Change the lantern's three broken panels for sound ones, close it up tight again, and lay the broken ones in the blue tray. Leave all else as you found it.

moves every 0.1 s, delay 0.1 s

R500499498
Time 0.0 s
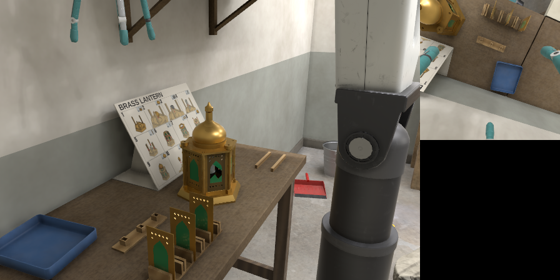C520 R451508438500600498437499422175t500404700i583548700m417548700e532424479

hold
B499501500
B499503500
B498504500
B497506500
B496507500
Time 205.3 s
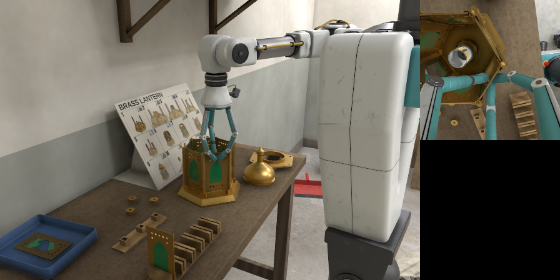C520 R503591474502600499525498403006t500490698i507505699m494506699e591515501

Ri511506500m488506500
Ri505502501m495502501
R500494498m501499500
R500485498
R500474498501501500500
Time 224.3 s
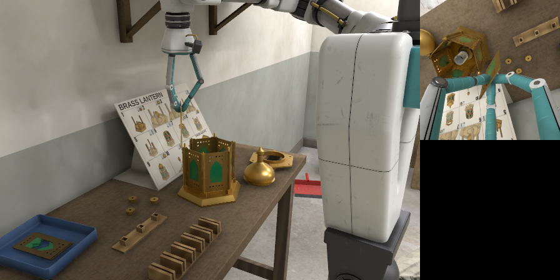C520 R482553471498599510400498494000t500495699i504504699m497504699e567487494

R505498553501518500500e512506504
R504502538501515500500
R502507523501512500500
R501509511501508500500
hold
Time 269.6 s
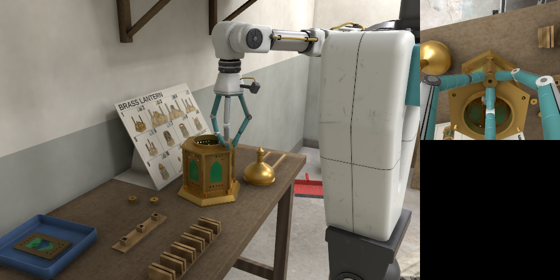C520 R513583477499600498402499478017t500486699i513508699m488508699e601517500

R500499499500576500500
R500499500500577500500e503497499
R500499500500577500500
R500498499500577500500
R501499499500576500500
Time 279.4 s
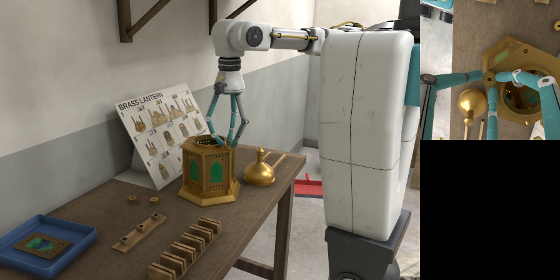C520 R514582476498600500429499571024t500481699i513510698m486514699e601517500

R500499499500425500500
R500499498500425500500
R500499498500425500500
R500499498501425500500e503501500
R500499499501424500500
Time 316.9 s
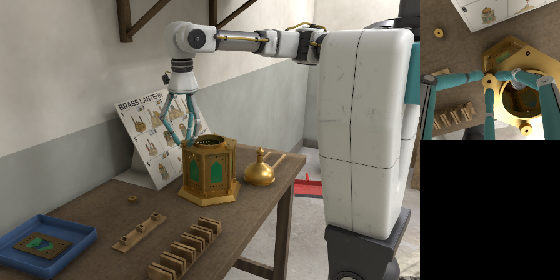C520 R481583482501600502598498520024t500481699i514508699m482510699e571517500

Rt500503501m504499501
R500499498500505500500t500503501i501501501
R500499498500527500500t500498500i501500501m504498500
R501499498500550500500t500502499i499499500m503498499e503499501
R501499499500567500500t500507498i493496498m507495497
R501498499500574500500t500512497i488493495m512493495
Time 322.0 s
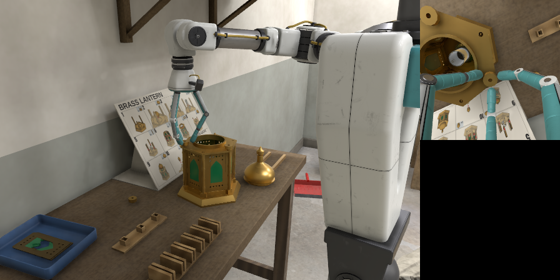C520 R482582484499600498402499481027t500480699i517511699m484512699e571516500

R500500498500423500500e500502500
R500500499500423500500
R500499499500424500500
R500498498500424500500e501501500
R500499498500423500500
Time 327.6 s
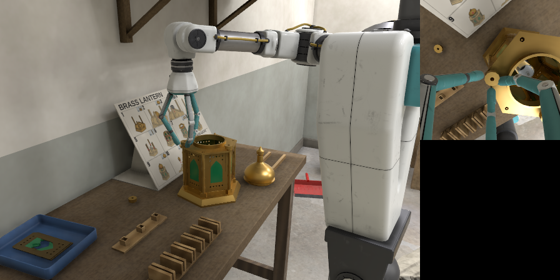C520 R480583481501600500599499488024t500482699i507516698m484512699e571518500

Ri507492502
Rt500505500i507493501m503497500
Rt500505500m503497500
Rt500505500m503498500
R499497501501502500500t500499500m504498500
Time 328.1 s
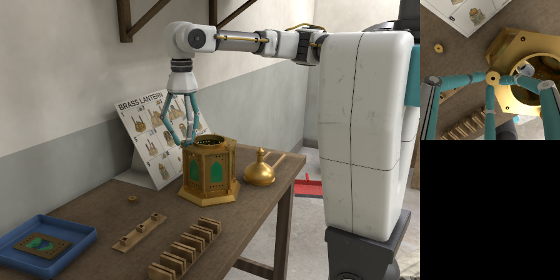C520 R480583481501600500599499488018t500486700i509517699m488507699e571518500

R499497501501519500500m504498500
R498497502501542499500t500499499m504498500
R497497502501560499500t500504499i501490499m502499499
R497499502500569499500t500511497i491486496m510494495e500499500
R497499502501572500500t500516495i481483492m518489492
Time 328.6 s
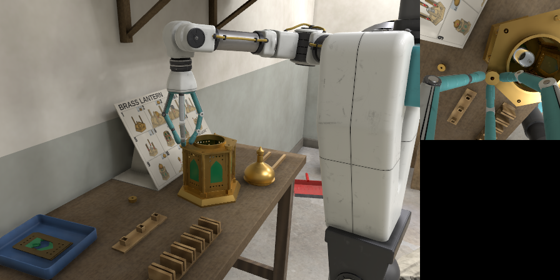C520 R479583482502600500583499445018t500486699i515515700m490507700e570518500

R498499502501573500500t500517494i476482489m520487490
R499499503501573500500i476482489
R500499503500573500500m518489491e501499500
R501498502500573500500i478482490m518489492
R502498502500573500500m518490492
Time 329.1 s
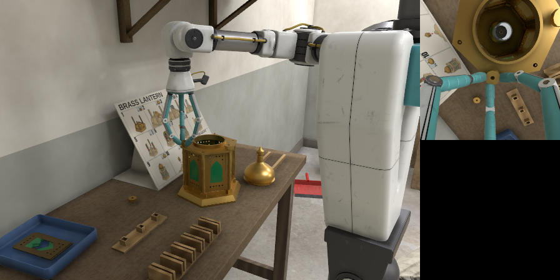C520 R479583484501600499494499400015t500487699i513515700m492505699e570518500

R502498501500572500500
R503498500500572500500e505499501
R503498499500572500500
R503498498500572500500
R503498498500572500500e502499500
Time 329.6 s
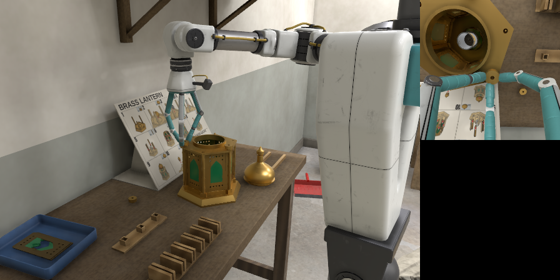C520 R481583486500600498410499457015t500487699i513514700m492505699e571517500

R502498497500571500500
R502498496500571500500
R501498496500572500500i478484490m518492492e504499501
R501498495500572500500e504498501
R500498495500572500500e504498501
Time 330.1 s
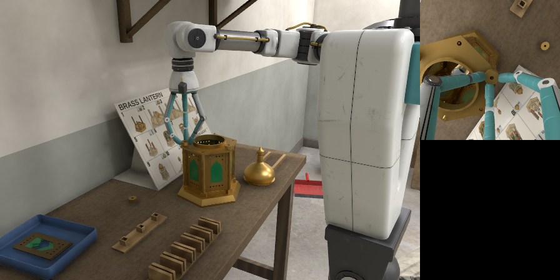C520 R483583485499600499417499556015t500486699i512514699m492504699e571517500

R499498495500572500500e502500500
R498498495500572500500i480483491e501500500
R498498495501572501500e501500500
R497498495501572501500t500518493i482482491m520494492e501500500
R496499496501572501500e501500500
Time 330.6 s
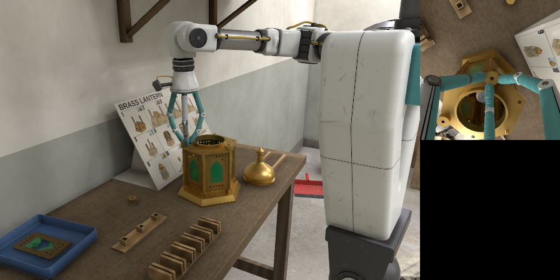C520 R483583482499600501508499600015t500486699i510515699m490504699e571516500

R496498497500570501500e500500500
R496498498500553501500t500517494i483480492m521493492
R497498499500530500500
R498498499500512500500
Ri483479491m522493492
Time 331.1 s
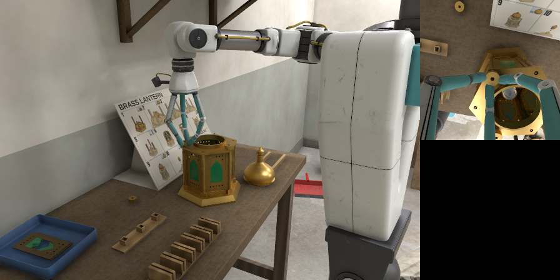C520 R482583481500600501575499566015t500487699i510516699m490505699e571516500

hold
hold
R500499499500500500500i483478490
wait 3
R500499499500500500500
Ri483477491m521494492
hold
hold
Rt500514496i484485493m516496494
Rt500505498i494493498m506498498
Rt500499500i501500500m499500500
Rt500499500i501500500m499501500
Rt500498500i502500500m499501500
Rt500498500i502500500m499501500
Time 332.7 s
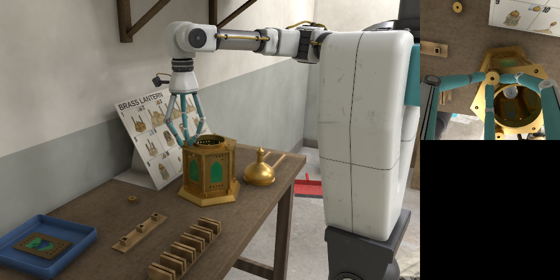C520 R482583481501600501577499564019t500485699i512517700m489506699e571516500

Rt500495500i505501500m496503500
Rt500495500i506498500m493505500
Ri505496500m494504500
Ri502495500
Ri500496500
R499498499501498500500
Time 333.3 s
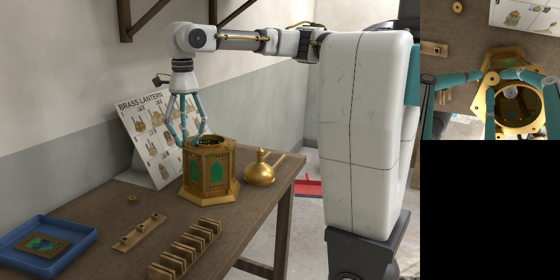C520 R482583481501600501577499564030t500479699i519513700m482510699e571516500

R498497499501493501500
R497495499501475501500
R498495499500454501500
R498495499500438500500
R499496499500432500500e500499500
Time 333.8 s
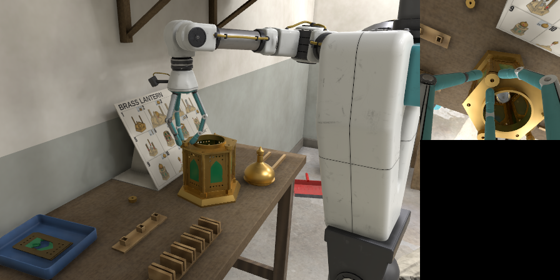C520 R481582481499600502551499586029t500479699i519511700m482510699e571516500

R499497498500430500500e500499500
R499498498500429500500
R500499498500429500500
R499499499500429500500
R500498499500429500500e500500500
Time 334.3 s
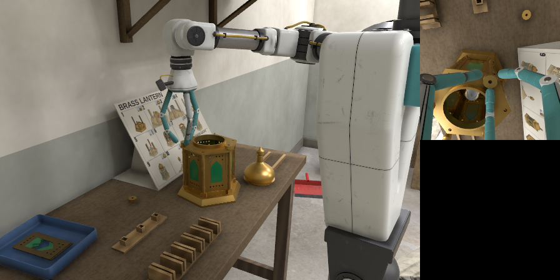C520 R482581482498600500453499588030t500479699i519511700m482511699e570517500

R500498498500429500500
R500498498500429500500
R500499498500429500500
R500500498500429500500e501501500
R500501498500429500500
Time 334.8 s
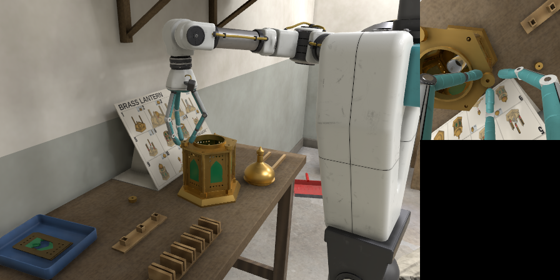C520 R481581483499600498400499504030t500479699i519511700m482511699e570517500

R500502498501429500500
R500502499500431500500
R500501499500450500500
R499500499500472500500
Rt500501501
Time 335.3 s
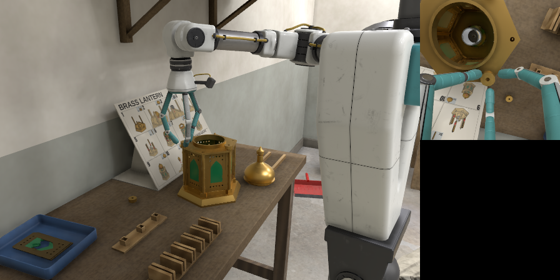C520 R480582484501600498436499423030t500478699i519511700m482511699e570518500

hold
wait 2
Rt500502499i495497500m504498500
hold
Ri495497500m504498500
Rt500501500i495497500m504497500
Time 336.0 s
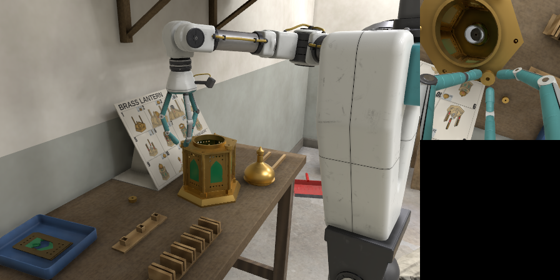C520 R480582484501600498440499420025t500479700i515509700m484509699e570518500

Ri495497500m504497500
Ri495497500m504497500
R500499499500511500500i499499499m501500500e504497501
R500499500500533500500t500508498i491495496m507496497
R500499501500554500500t500514496i483491493m515492494
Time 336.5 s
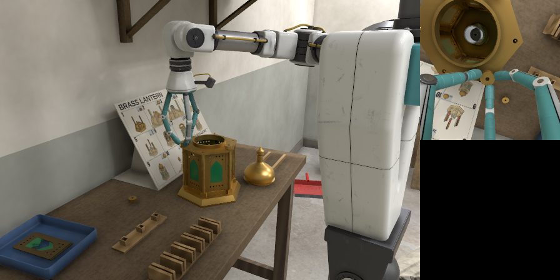C520 R480582484501600498438499422020t500478700i512507701m488507700e570518500

R499499501501566500500t500519494i477487490m521487491
R500499501501570500500t500515495i481489492m517488493e501499500
R500499501500571500500t500512496i483489493m514489494
R501498501500572500500t500514496i481488492m516488493
R501499501500572500500t500516495i479487491m518487492
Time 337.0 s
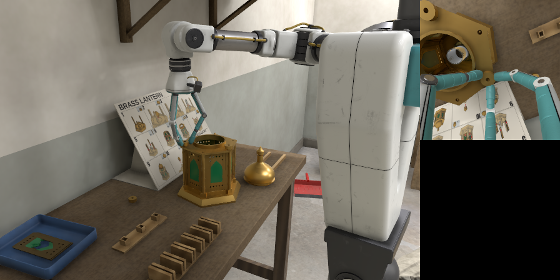C520 R481583484499600499400499499017t500480699i511507700m490507699e570517500

R502498501500572500500t500517494i478486490m519486491e505499501
R503498501500572500500
R503498500500572500500
R503498500500571500500
R503498499500571500500e506499501
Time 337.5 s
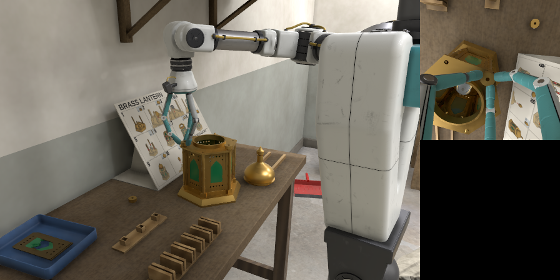C520 R482583484498600500450499586017t500480699i511507700m490507699e571517500

R504498498500572500500
R504498498500572500500
R503499497500572499500
R503499497500561499500t500514496i482488492m515488493e502499500
R502499497500539500500t500512497i485491494m510489495
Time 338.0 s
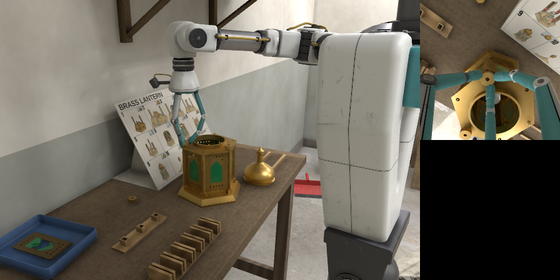C520 R482583483499600501549499587017t500480699i511506700m491507699e572517500

hold
R500498498500506500500
Rt500513496
hold
hold
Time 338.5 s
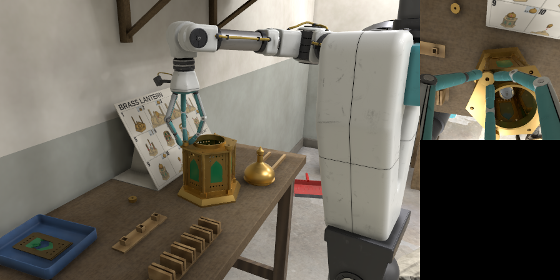C520 R482583483500600501576499565017t500479699i511506700m490506699e572517500

hold
R500498497500498500500t500510497i489493495m508491496
R499497497500493500500t500503499i496497499m503497499
R498496496500473500500t500499500i501500500m499500500
R497495496500452500500t500498500i501500500m499501500
R497495496500437501500t500497500i502500499m499501499e499499500
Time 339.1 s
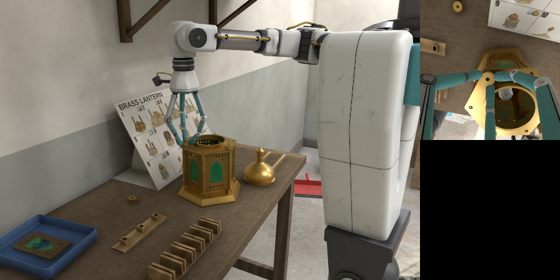C520 R482583483500600501570499572019t500479699i511508700m489507700e572517500

R497495496500431501500t500497500i501499499m499501499e500499500
R497496496500429501500i501498499m499501499e500499500
R498498496500429500500t500501500e499501500
R498499497501429500500t500503500e499502500
R498499498501429500500
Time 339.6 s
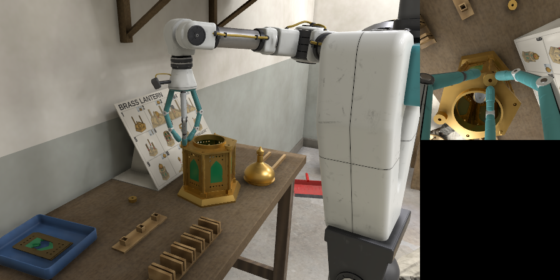C520 R482581482498600500480499598025t500476699i514509699m486509699e571516500

R499499498500429500500t500502500m501500501
R500499498500429500500
R500499498500429500500i504502500m496502501e501500500
R500499498500428500500
R500500498500428500500m496503500
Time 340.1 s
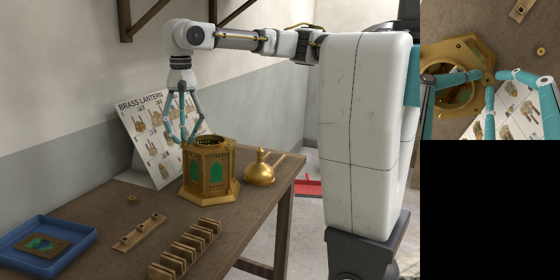C520 R482581483498600499405499532024t500479699i515509699m485508699e570518500

R500501499500429500500m499501500
R500502499500429500500e501502500
R500502499501433500500
R500501498501452500500
R500501498501474500500
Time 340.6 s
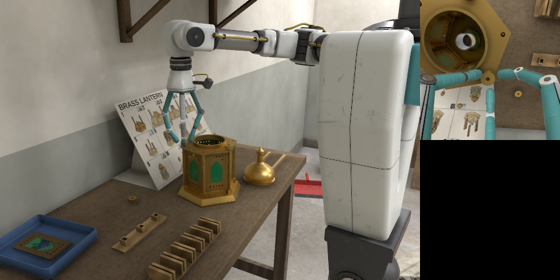C520 R480582484500600498424499435029t500479699i518511700m482511700e570518500

hold
hold
hold
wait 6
Rt500500501i496498500m504497500
Rt500499500i496497500
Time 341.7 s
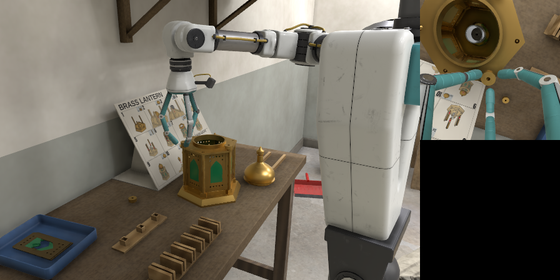C520 R480583484501600499440499420029t500479699i518511700m482511700e570518500

Ri496497500m504497500
Ri496497500m505497500
Ri496498500
Ri499500500m505497500
R500498499500509500500t500502500i497498499m503499499
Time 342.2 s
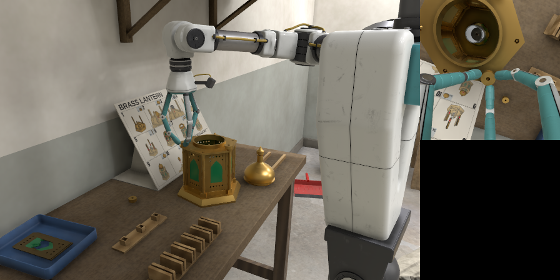C520 R480583484501600499440499420021t500478699i513508700m488507700e570518500

R500499500500530500500t500507498i490494496m509495496
R500499500500552500500t500512496i484491493m515491493e503499501
R500499501500565501500
R500498501500570501500t500510497m513490494
R501498500500571501500
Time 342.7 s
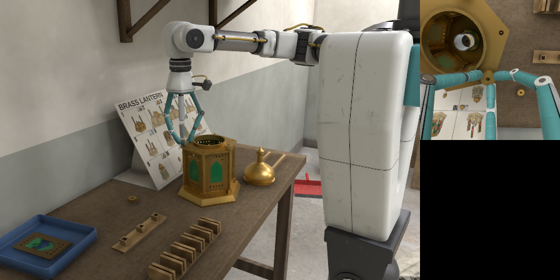C520 R480583484500600499410499456017t500480698i512506699m491507699e570518500

R501498500500572500500e502499500
R502498500500572500500m512489494
R502498500500572500500t500511497i482492493m514487493
R502498499500572501500t500513496i479492492m515485492
R502498499500567501500t500515496i476492491m516483492e505500501
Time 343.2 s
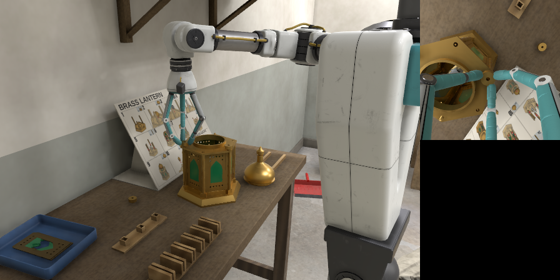C520 R482583484498600500417499555017t500480698i513505699m492508699e571518500

R500499498500493500500i475493491m514482492
Ri474495491m512480492
Ri476497491m512478491
Rt500515495i479495492m515479491
Ri482494492
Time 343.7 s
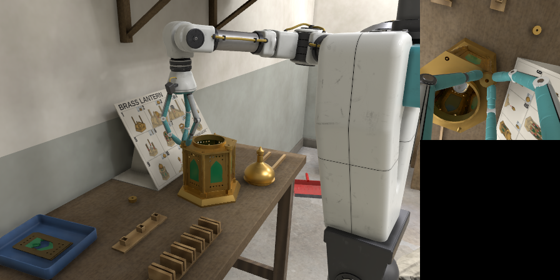C520 R481583484498600500429498570017t500480699i509506699m489508699e570518500

R502498501t500512496i485495494m515486493
R502490500t500505499i494498498m505494498
R501480500500499500500t500499500i499500500m499500500
R496473499501494500500i500500499m498500500
R489474495500488500500t500494501i506503501m494505501
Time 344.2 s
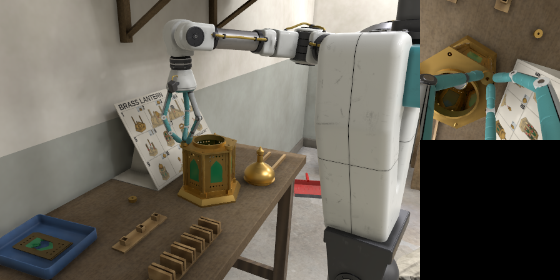C520 R482580484498600500426498567012t500483698i507506698m491505699e571517500

R476486491500478499500t500493501i512506501m490506500
R464500489500467500500t500495501m492504500
R453515486501456500500t500499501i508503501
R446526484501447500500t500502500m498500500e450511484
R442533482501441500500e447513480
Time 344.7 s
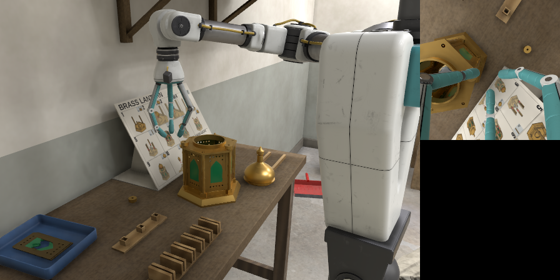C520 R471577482498600499407499537035t500474700i519512699m480512699e559516497

R442539482500438500500e448516477
R449546484500436500500e454521477
R457553487500435501500e464524479
R471558491500437501500
R484559495500442502500
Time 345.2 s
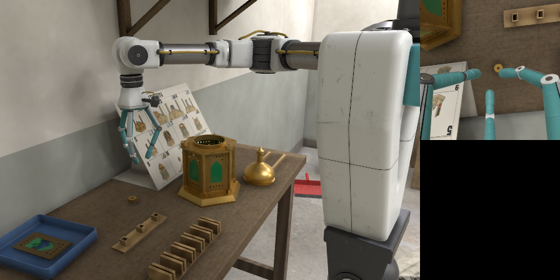C520 R447594476501600498413500451035t500476699i521512700m480512699e538523488

R493550497501453502500
R498538498501466501500
R499521498501480501500
hold
hold
